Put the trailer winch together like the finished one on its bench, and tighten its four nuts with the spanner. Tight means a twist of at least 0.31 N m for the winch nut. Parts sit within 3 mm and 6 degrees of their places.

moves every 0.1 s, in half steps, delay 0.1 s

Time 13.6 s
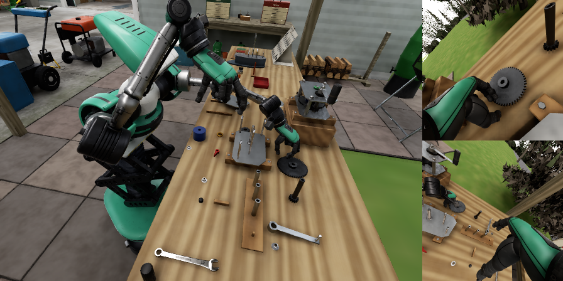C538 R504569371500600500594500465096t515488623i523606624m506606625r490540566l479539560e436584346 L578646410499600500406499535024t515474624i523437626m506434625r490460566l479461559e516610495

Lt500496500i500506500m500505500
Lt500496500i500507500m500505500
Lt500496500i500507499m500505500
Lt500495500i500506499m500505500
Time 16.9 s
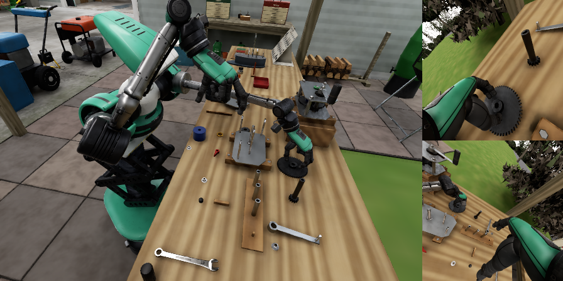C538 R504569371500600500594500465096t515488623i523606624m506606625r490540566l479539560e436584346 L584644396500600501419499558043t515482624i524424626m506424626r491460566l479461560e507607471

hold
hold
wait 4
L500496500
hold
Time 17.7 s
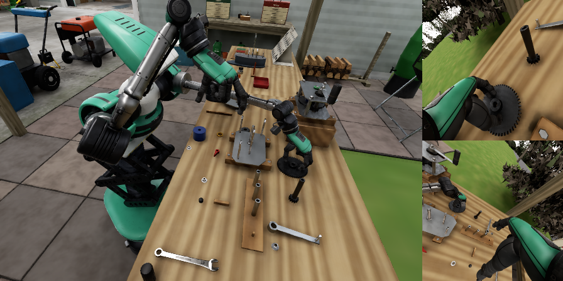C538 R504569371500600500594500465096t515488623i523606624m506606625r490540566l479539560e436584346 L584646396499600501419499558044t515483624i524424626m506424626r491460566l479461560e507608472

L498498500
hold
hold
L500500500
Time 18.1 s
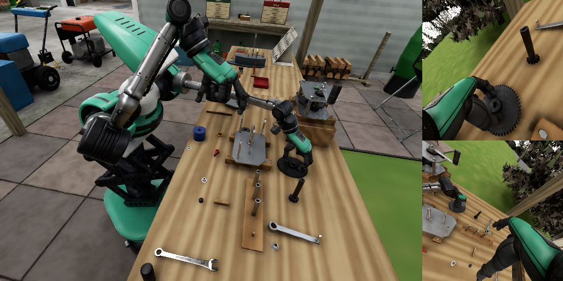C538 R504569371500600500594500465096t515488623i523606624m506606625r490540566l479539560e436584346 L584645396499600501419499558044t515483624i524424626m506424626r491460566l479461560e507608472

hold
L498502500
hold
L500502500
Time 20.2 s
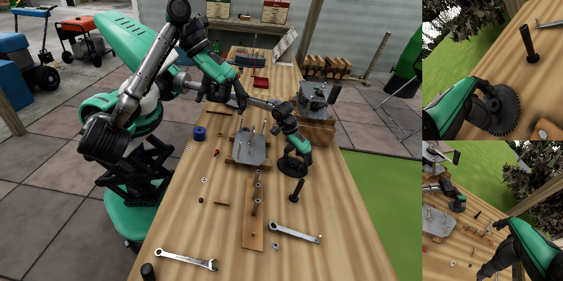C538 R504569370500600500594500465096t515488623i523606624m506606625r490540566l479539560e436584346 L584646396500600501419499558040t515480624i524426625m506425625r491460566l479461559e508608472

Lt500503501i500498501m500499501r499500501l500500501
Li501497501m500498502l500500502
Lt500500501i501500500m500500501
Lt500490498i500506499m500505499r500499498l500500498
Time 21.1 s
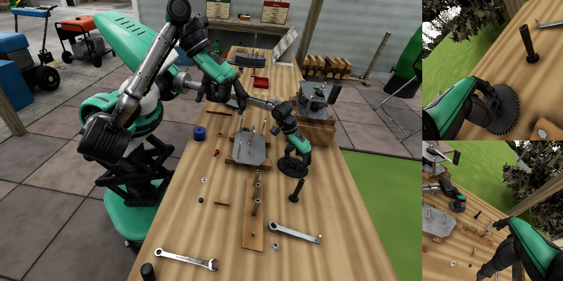C538 R504569371500600500594500465096t515488623i523606624m506606625r490540566l479539560e436584346 L584646396499600501419499558027t515473624i524431625m506430625r490460565l479461559e508609472

Li499507499r500500497l501500497
Lt501485496i499507498m500508498r500500497
Ll500500498
Lr500500497l500500498
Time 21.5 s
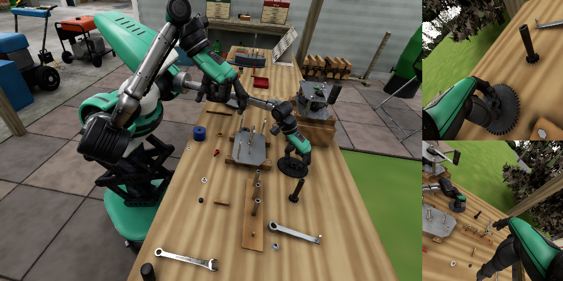C538 R504569371500600500594500465096t515488623i523606624m506606625r490540566l479539560e436584346 L584646396499600501419499558025t515472624i524433625m506431625r490460561l479460555e508609472

Ll500500498
hold
Lr500499498l500499498
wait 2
Lt502478493i499510498m499511496r500499499l500499499
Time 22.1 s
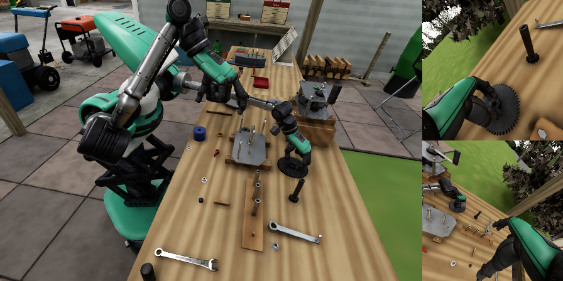C538 R504569371500600500594500465096t515488623i523606624m506606625r490540566l479539560e436584346 L584646396499600501419499558024t515472624i524433625m506432625r490459557l478459551e508608472

Lt502476492i499511497
Lt502475492m499512496r500499499
L500496502i498511497r499498499
L500490502
L497484504e503486507
L495478503
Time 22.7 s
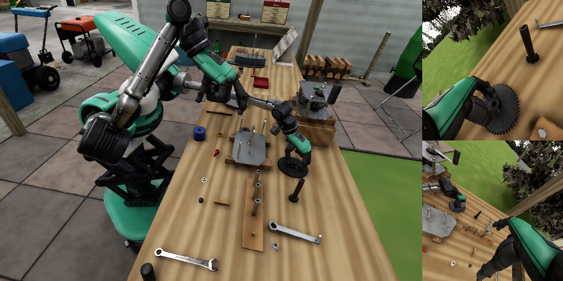C538 R504569370500600500594500465096t515488623i523606624m506606625r490540566l479539560e436584346 L584646396499600501419499558024t515470624i524433625m505431625r490457556l478459551e508608473

L495474503t502478492m501513495
L496474501
L498478500
L498486502t502479493
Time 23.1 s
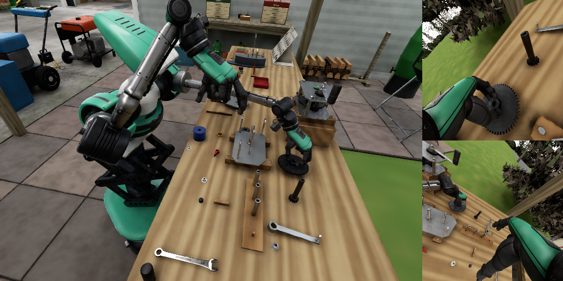C538 R504569370500600500594500465096t515488623i523606624m506606625r490540566l479539560e436584346 L583641396499600501419499558024t515471624i524433625m506431626r489457556l478459551e508605473

hold
hold
hold
Lt502480493i498510497m500512495
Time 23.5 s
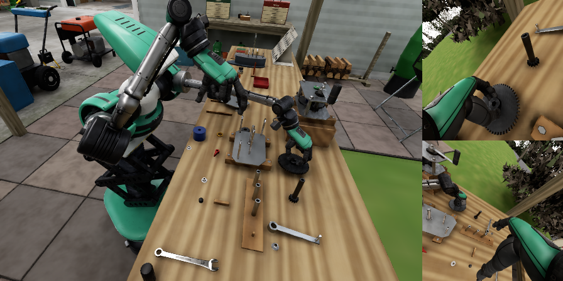C538 R504569370500600500594500465096t515488623i523606624m506606625r490540566l479539560e436584346 L583641396499600501419499558024t515471624i524433625m506431626r489457556l478459551e508605474

hold
hold
L498490502
L497484504t502478492i498511497
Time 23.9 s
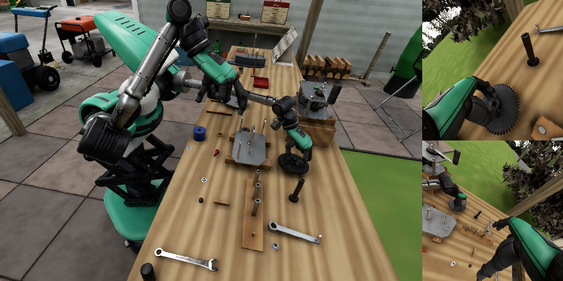C538 R504569370500600500594500465096t515488623i523606624m506606625r490540566l479539560e436584346 L583641396499600501419499558024t516471624i524433625m506431625r490457556l478459551e508605474

L495472505
L493464507
L490450508
L490442512
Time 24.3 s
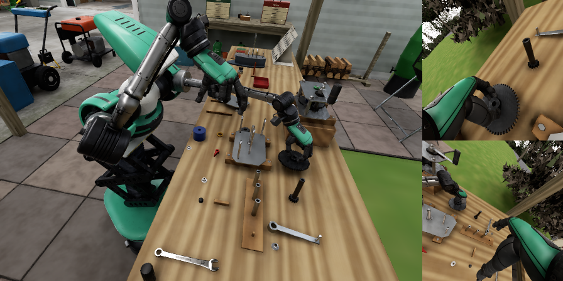C538 R504569370500600500594500465096t515488623i523606624m506606625r490540566l479539560e436584346 L582635397499600501419499558024t516471624i524433625m506431625r489457556l478459551e509603475

L485436514
L483436515
L478438520500498500500e510472534
L473444526500496500500
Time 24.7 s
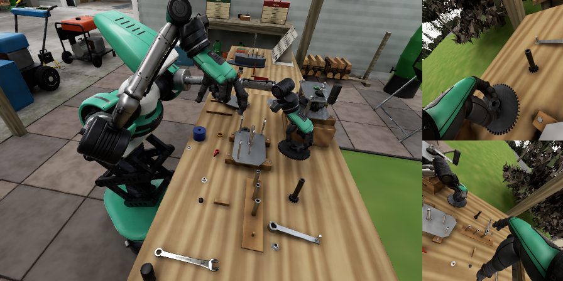C538 R504569370500600500594500465096t515488623i523606624m506606625r490540566l479539560e436584346 L580624400500600501419499558024t516471624i524433625m506431625r489457556l478459551e509599478

L468454533500494500500
L463452534500494500500
L457456537500494502500
L455458536500494502500
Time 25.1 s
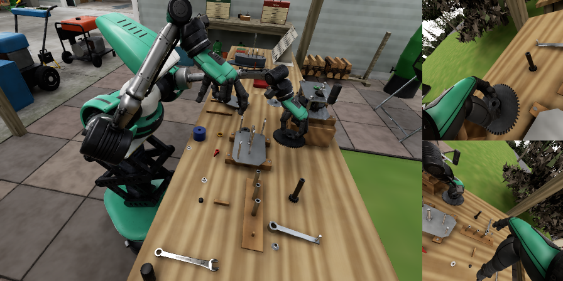C538 R504569371500600500594501465096t515488623i523606624m506606625r490540566l479539560e436584346 L573616406500600501416500555024t516471624i524433625m506431625r489457556l478459551e513595489

L455466534500494502500
L453474532500496500500
L446482529500498500500
L442490528e502494547
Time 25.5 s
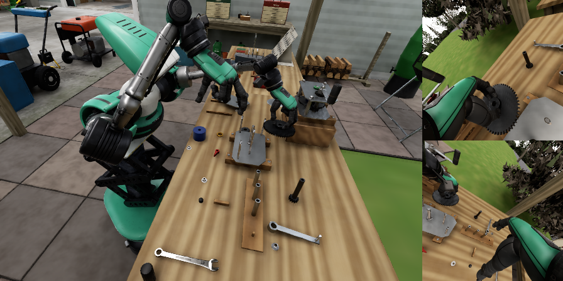C538 R504569370500600500594501465096t515488623i523606624m506606625r490540566l479539560e436585346 L564610413500600500414500552024t516471624i524433625m506431625r489457556l478459551e514593499

L438494527
L438494525
L441504524
L449502521t502477492m499513495
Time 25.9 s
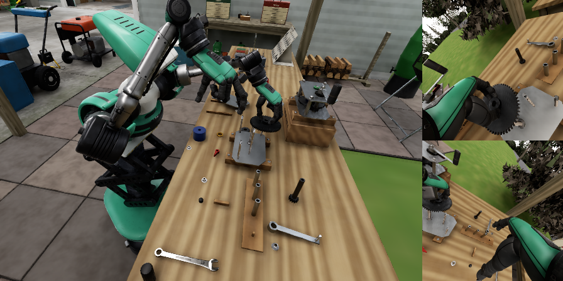C538 R503569371500600500594500465096t515488623i523606624m506606625r490540566l479539560e435584346 L550610419500600500414500552024t516471624i524433625m506431625r489457556l478459551e515593511

L460502519
L469502515
L480504507e498498510
L491506502
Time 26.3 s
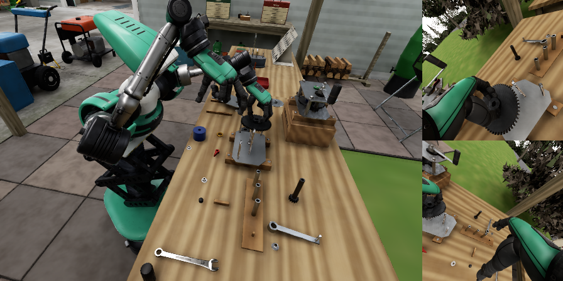C538 R504569371500600500594500465096t515488623i523606624m506606625r490540566l479539560e436584346 L544612422500600500414500552024t516471624i524433625m505431625r489457556l478459551e515594514

hold
hold
hold
L498494500
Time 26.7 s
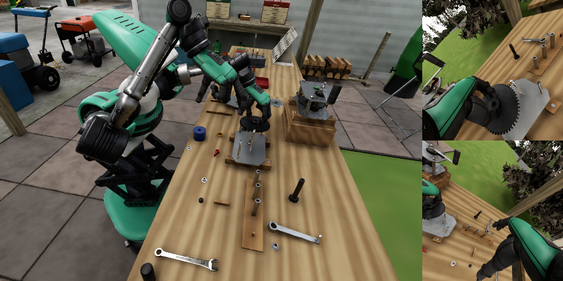C538 R504569370500600500594501465096t515488623i523606624m506606625r490540566l479539560e435584346 L544613422499600500414499552024t516471624i524433625m505431625r489457556l478459551e515594515

hold
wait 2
L496496501
L492498501t501477492
hold
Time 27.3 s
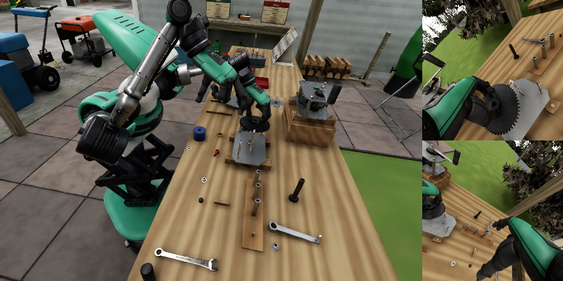C538 R504569370500600500594500465096t515488623i523606624m506606625r490540566l479539560e435583346 L543613422499600500414499552024t516471624i524433625m505431625r489457556l478459551e515594515

L496500499
L498502500
L500504502
L500504502
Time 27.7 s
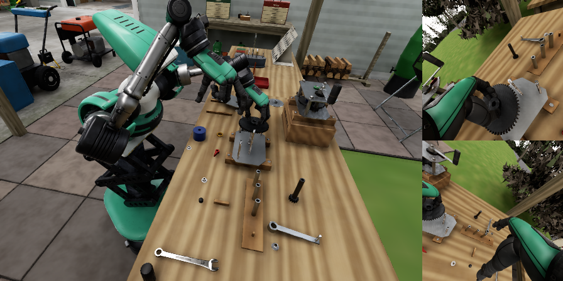C538 R504569370500600500594500465096t515488623i523606624m506606625r490540566l479539560e435583346 L543614422499600500414499552024t515471624i524433625m505431625r489457556l478459551e515595515

L498504500
L496504499
L498506500
L498506502
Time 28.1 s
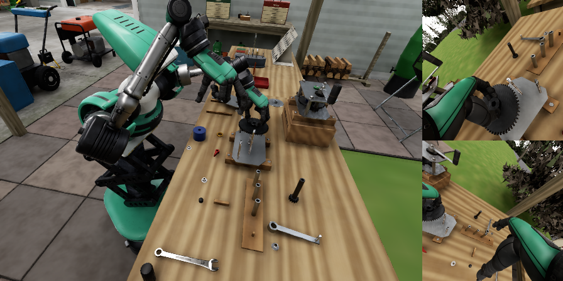C538 R504569370500600500594500465096t515488623i523606624m506606625r490540566l479539560e435583346 L543616421499600500414499552024t515471624i524433625m505431625r489457556l478459551e515596516

L500506502
L500506502
L498508502
L498506502
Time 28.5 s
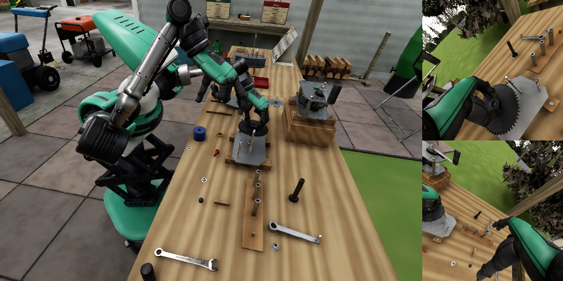C538 R504569370500600500594500465096t515488623i523606624m506606625r490540566l479539560e435583346 L543618422499600500414499552024t515471624i524433625m505431625r489457556l478459551e515597516

L498506500
L498506500
L498506500
L500504502
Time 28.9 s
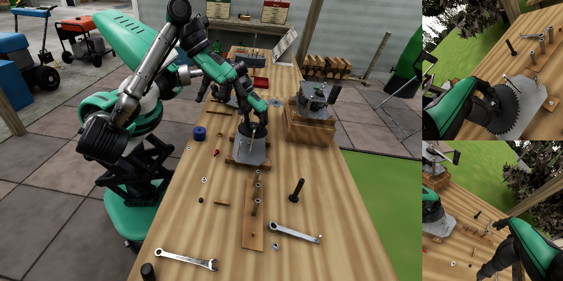C538 R504569370500600500594500465096t515488623i523606624m506606625r490540566l479539560e435583346 L543621422499600500414499552024t515471624i524433625m505431625r489457556l478459551e515598517

L498506502t500478492m501513495
L498506502
L498506500
L498506500
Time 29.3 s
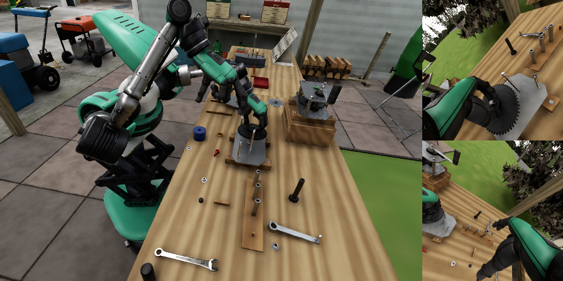C538 R504569370500600500594500465096t515488623i523606624m506606625r490540566l479539560e435583346 L543623422499600500414499552024t514471624i524433625m506431625r489457556l478459551e516599517

L498506502
L498506502
L498506502
L498506502e502498502
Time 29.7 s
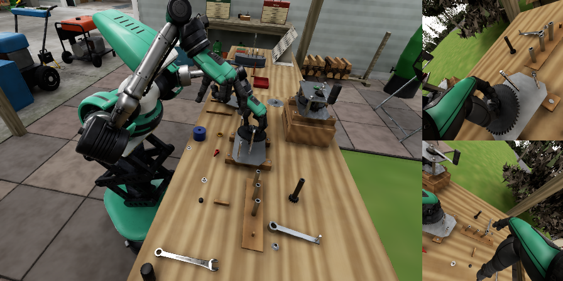C538 R504569370500600500594500465096t515488623i523606624m506606625r490540566l479539560e435583346 L543625422499600500414499552024t514471624i524433625m506431625r489457556l478459551e516600517

L500506502t503478493
L500508500
L500502500
L498504502
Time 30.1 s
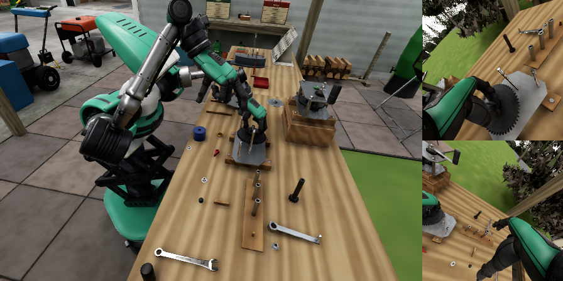C538 R504569370499600500594501465096t515488623i523606624m506606625r490540566l479539560e436584346 L543627421499600500414499552024t514471624i524434625m506431625r489457556l478459551e516600518

L498506502
L498508502t502479493i498509497m500512495
L498508502
L498506502t502480494
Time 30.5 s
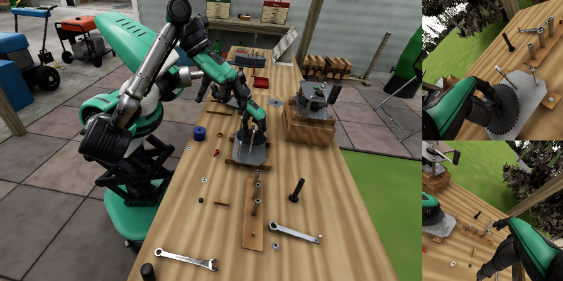C538 R504569370500600500594501465096t515488623i523606624m506606625r490540566l479539560e436584346 L543630422499600500414499552024t514471624i524433625m507431625r489457556l478459551e516602518

L498506500t503479493
L498508500
L498510500
L500496500t502478492i499511497m499514495
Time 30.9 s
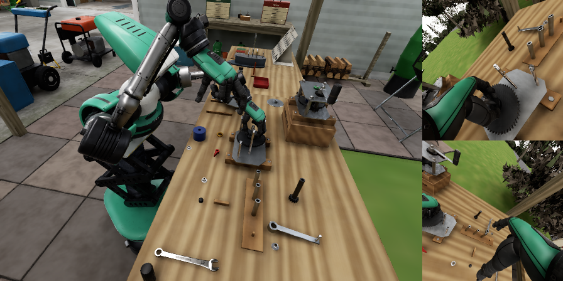C538 R504569371500600500594500465096t515488623i523606624m506606625r490540566l479539560e436584346 L543631422499600500414499551022t516469624i523433625m507431625r489457556l478459551e516602518

hold
hold
Lt501485494i499505499
L500498500
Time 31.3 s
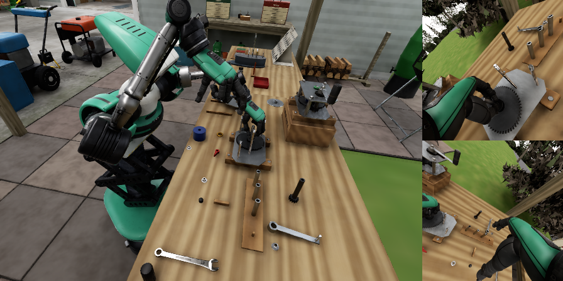C538 R503569371500600500594500465096t515488623i523606624m506606625r490540566l479539560e436584346 L543630422499600500414499552003t516460621i523443622m506440622r489457556l478459551e516602518

Lm500506498
L500496500t501486495i500504499
Lt500494499i501500501m500503500r500499498l500499498
Lt499503501i501496501m500499501
Lt499508502i501493502m501497502r500500501l500500501
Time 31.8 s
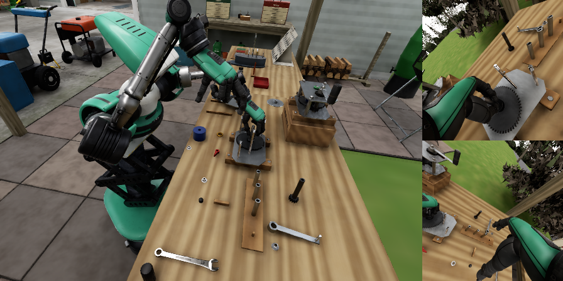C538 R504569371500600500594500465096t515488623i523606624m506606625r490540566l479539560e436584346 L543630422499600500414499552004t516460622i523443624m506440624r490456555l478458550e516602518

Lr500502504l501502504
Lt499507501i500496501m500497501r500502506l501502506
Lr500502506l501502505
L500502500
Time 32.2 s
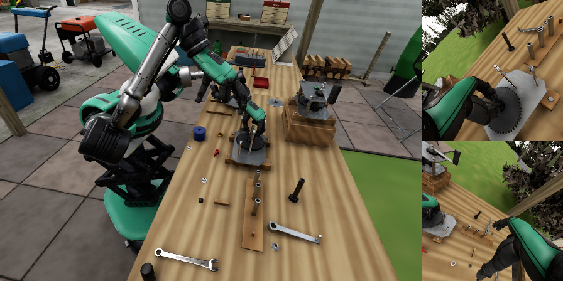C538 R504569371500600500594500465096t515488623i523606624m506606625r490540566l479539560e436584346 L543630422499600500414499552018t515469624i524436625m506436625r490459561l478460555e516602518

Lt500503501i500498500m500498500r500501503
Lt500506501i500496500m500496500r500500502l500500502
Lt500507500i500495500m500495500r500500502
Li500496500m500496500r500500502l500500502
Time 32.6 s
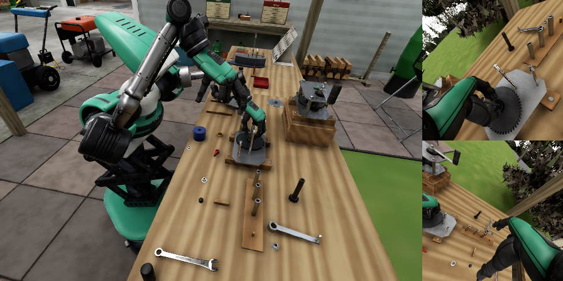C538 R504569371500600500594500465096t515488623i523606624m506606625r490540566l479539560e436584346 L543630421499600500414499552025t515473625i523433625m506433625r490459564l478461557e516602518

Lr500500502
Lt500502500i500497500m500497500l501500501
Lt500507500i500493500m500493500l501500501
hold
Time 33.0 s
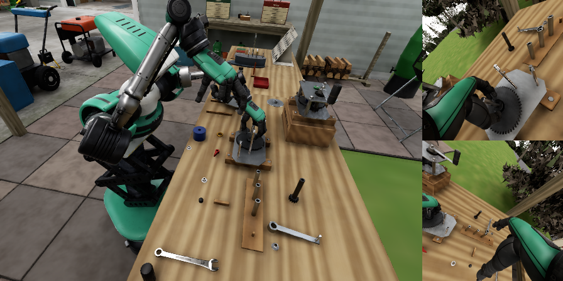C538 R504569371500600500594500465096t515488623i523606624m506606625r490540566l479539560e436584346 L543630421499600500414499552037t514479624i524427625m506427625r490459566l479461559e516602518

hold
hold
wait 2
L500496502
L500490502
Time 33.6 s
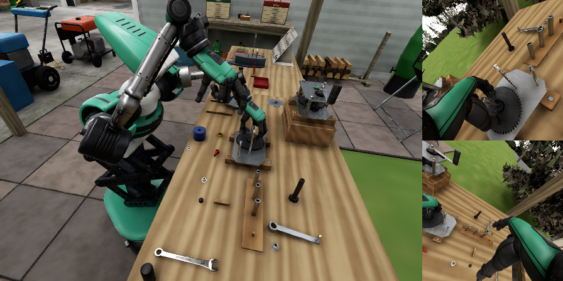C538 R504569371500600500594500465096t515488623i523606624m506606625r490540566l479539560e436584346 L543630422499600500414499552045t514483624i524423625m506423625r490459566l479461559e516602518

L500478502
L500468500
L498456500
L498448500
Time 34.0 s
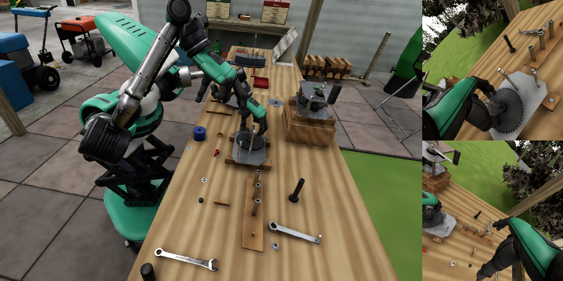C538 R504569371500600500594500465096t515488623i523606624m506606625r490540566l479539560e436584346 L543626422499600500414499552045t514483624i524423625m506423625r490459566l479461559e516601518

L500442502
L500444500
L500452502
L500462500
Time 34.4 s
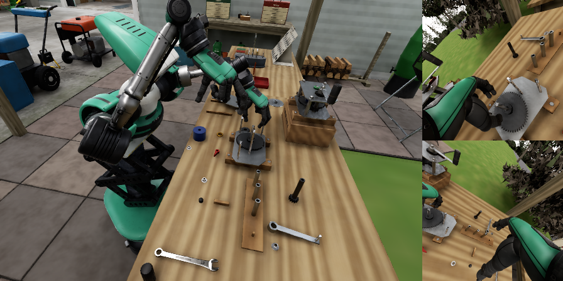C538 R504569371500600500594500465096t515488623i523606624m506606625r490540566l479539560e436584346 L543614422500600500414499552045t514483624i524423625m506423625r490459566l479461559e515597515

L500474500e495482495
L500484500
L498492502
hold
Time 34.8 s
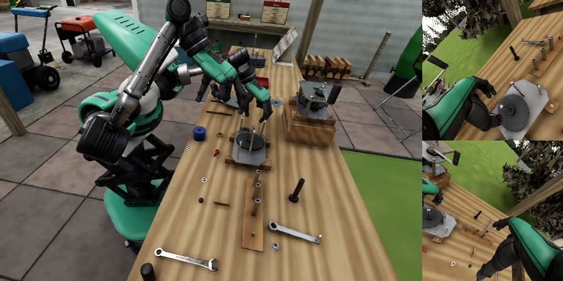C538 R503569371500600500594500465096t515488623i523606624m506606625r490540566l479539560e435583346 L543610422500600500414499552045t514483624i524423625m506423625r490459566l479461559e514593514

hold
hold
R497500504500498500500 L503498507500498500500
R497502506500496500500t500501500m500499500e491498496 L506498513
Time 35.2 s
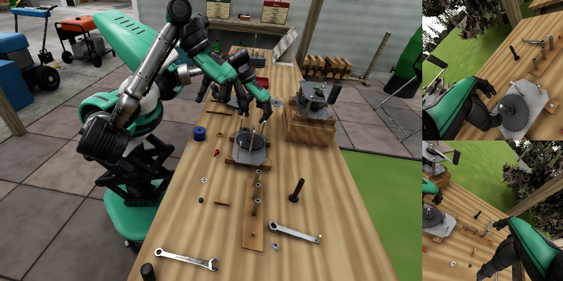C538 R504569370500600500594501465096t515488623i523606624m506606625r490540566l479539560e435584346 L543610422499600500414499552045t514483624i524423625m506423625r490459566l479461559e514593514

R496508511500492500500 L511498526500496500500
R497512518500488500500t500502501i500498501m500498500e485500493 L515498539500494500500
R496520524500484500500e479504490 L520498555500492500500
R493524527500480500500t500502501i500497501m500498500e476504487 L525496564500492500500
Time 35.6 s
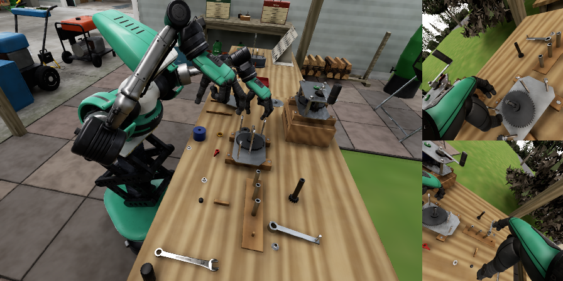C538 R503571373500600500596500471096t515489623i523605625m506605625r490540566l479539560e434584345 L546610428499600500413499549045t514483624i524423625m506423625r490459566l479461559e514594518

R492528531500476500500e474506487 L529494573500490500500
R490530535500474500500t500503501i500498500m500497500e474506487 L529494576500490500500
R490534535502472500500t500506501i500499500r500500499l500500499 L529500576502490500500
R492530535502472498500t500515503i500495502m500493501r500500497l500500498 L531494575500490500500
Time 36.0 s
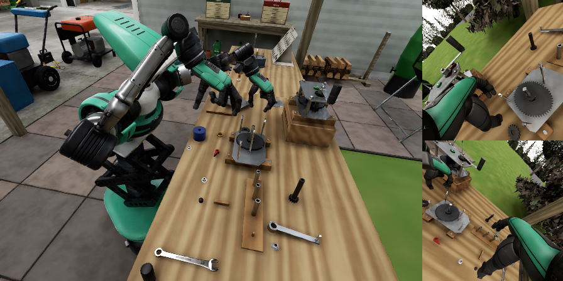C538 R501578381500600500600500491093t515493625i523601625m506602625r490540566l479539560e428585342 L552609445500600500409500542045t514483624i524423625m506423625r490459566l479461559e512597531

R493534535502472500500t500502500i500498500m500498500r499500500l500499500 L533500575500490500500e483506550
R493532537500472500500t500510501i500492501m500493500r500500499l500500499 L533502575502490500500
R491532537500474500500t500494498i501502499m501500499r500500501l500500501e496516491 L533506575502490500500
R489532537500474500500t500501500i501500500m500497500 L533508575500492500500e480512543
